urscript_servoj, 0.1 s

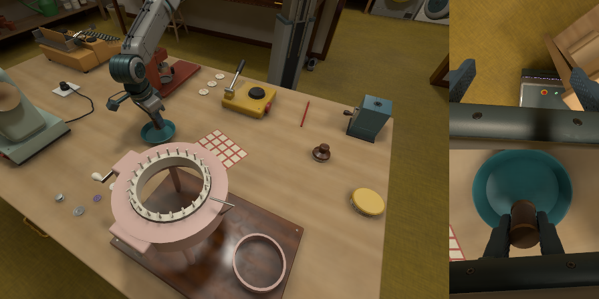R joints 1 57 55 67 -80 28, 362 -741 54, -8 15 -99, -86 -50 0, 28. L joints 44 0 63 0 -107 0, 724 239 203, 0 0 -100, 0 -100 0, 110. Torso joints 867. Camera 961 -674 551, -63 17 -76, 28 96 -1
servoj([0.0127, 0.9892, 0.9537, 1.1607, -1.4049, 0.4900]) # right
rq_move(189) # right
servoj([0.7744, 0.0011, 1.0913, 0.0004, -1.8646, -0.0009]) # left
rq_move(0) # left
set_torso([0.867])

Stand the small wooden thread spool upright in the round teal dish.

servoj([0.0635, 0.9414, 0.8678, 1.1018, -1.3803, 0.4376]) # right
rq_move(255) # right
servoj([0.7739, 0.0014, 1.0923, 0.0009, -1.8653, -0.0009]) # left
